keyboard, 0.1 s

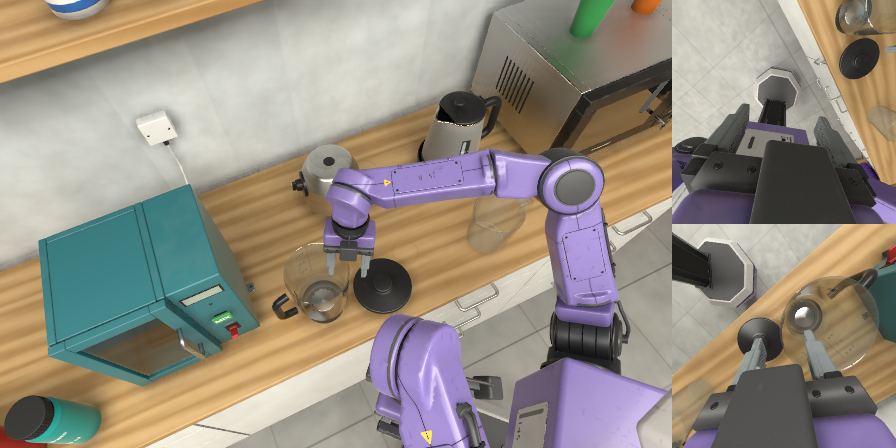R -18 788 341, -7 97 -24, -100 -5 7, 56. L 55 621 81, 0 100 0, 35 0 94, 94. Camera 1008, -5 87 49, 100 5 0

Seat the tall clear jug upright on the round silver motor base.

R> a1 f14 s2
